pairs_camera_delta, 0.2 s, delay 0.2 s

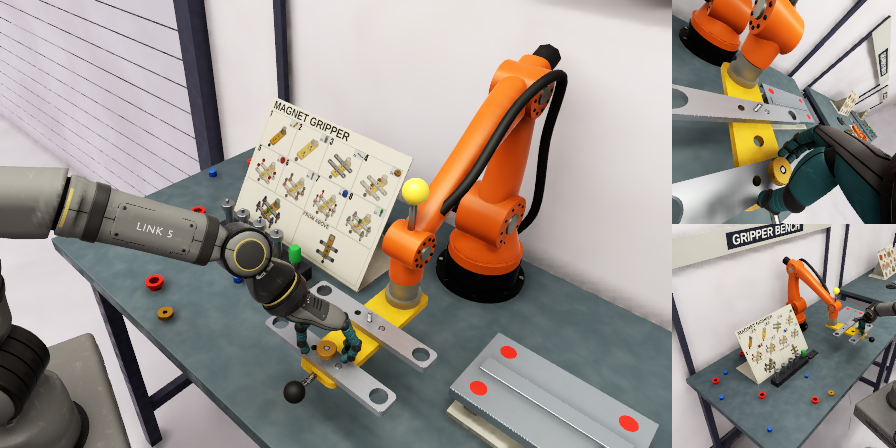R -15 185 784, -2 80 59, 99 9 -9, 46, tips 13 10 105, 18 68 106, 4 68 105. Base. Camera 782, 1 -80 -60

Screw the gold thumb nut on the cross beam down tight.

position x=+1 y=+0 z=-2 rotation rx=+0.3 ry=-28.6 rz=-21.0 grip=+1 thumb thumb_x=+0 thumb_y=+0 thumb_z=+0 index index_x=+0 index_y=-1 index_z=+0 middle middle_x=+0 middle_y=+0 middle_z=+0 | base forward=+0 left=+0 turn_left=+0.0
